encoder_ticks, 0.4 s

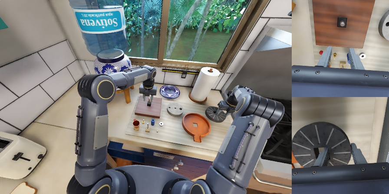R joints 14 48 -27 57 3 67 -27, 552 -489 76, 0 1 -100, -9 -100 -1, 49. L joints -22 47 0 68 -19 73 24, 556 50 167, 0 0 -100, -8 -100 0, 40. Torso joints 578. Base. Camera 56 7 695, 70 8 -71, 12 -99 0
2208,2594,1741,2697,2084,2815,1744,49,1802,2579,2049,2823,1828,2884,2323,40,578,0,0,2048

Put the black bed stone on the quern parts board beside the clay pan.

2262,2651,1755,2589,2100,2855,1721,39,1802,2578,2048,2824,1828,2883,2323,40,579,0,0,2048
